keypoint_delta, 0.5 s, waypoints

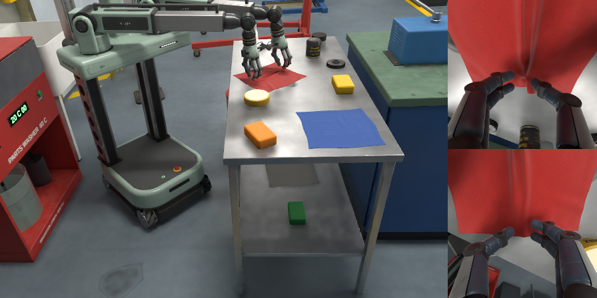R 85 712 1610, 5 100 -1, 58 -4 -81, 26, tips 0 -22 145, 12 21 146, -12 21 147. L 237 711 1717, 16 99 4, -59 6 81, 25, tips 0 22 145, 12 -21 146, -12 -21 147. Camera 1553, -4 57 82, 100 6 0

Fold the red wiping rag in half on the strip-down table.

R498520507498500501501499492t500500500i500500500m500500500 L497520500504499505506498496t500500500i500500500m500500500
